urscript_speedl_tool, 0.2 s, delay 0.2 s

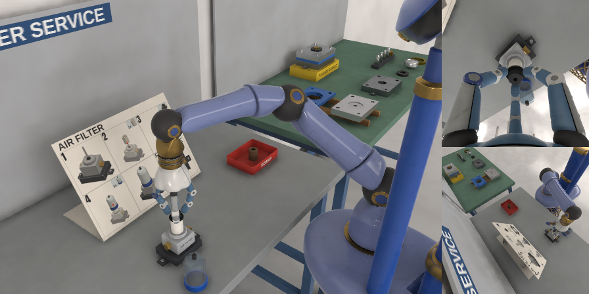R -126 686 809, 0 100 0, 92 0 -39, 31, tips 0 -24 147, 20 12 147, -21 12 147. Base. Camera 1699, -1 52 85, 100 2 0

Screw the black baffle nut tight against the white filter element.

speedl(in_tool([-0.002, -0.002, 0.001, -0.01, 0.00, -1.54]), a=5)
rq_move(213)
set_thumb([0.000, 0.030, 0.000])
set_index([-0.025, -0.015, 0.000])
set_middle([0.025, -0.015, 0.000])
set_base([0.000, 0.000, 0.00])
